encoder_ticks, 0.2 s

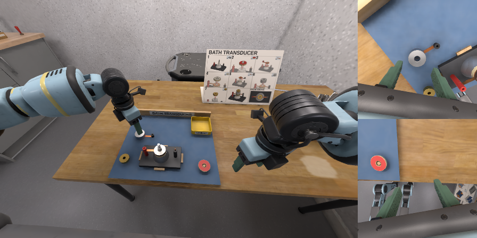R joints 123 52 -86 133 -87 93 -113, 381 -196 121, 0 0 -100, 26 -97 0, 67. L joints 121 43 -91 99 90 -87 12, 537 208 84, 0 -4 -100, -70 -72 3, 61. Torso joints 326. Base. Camera 220 4 477, 69 4 -72, 6 -100 0
3445,2636,1070,3565,1060,3105,759,67,3424,2535,1016,3177,3071,1062,2186,61,326,0,0,2048

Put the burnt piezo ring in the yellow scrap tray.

3447,2637,1071,3565,1062,3106,759,67,3434,2625,1045,3222,3141,1093,2179,66,325,0,0,2048
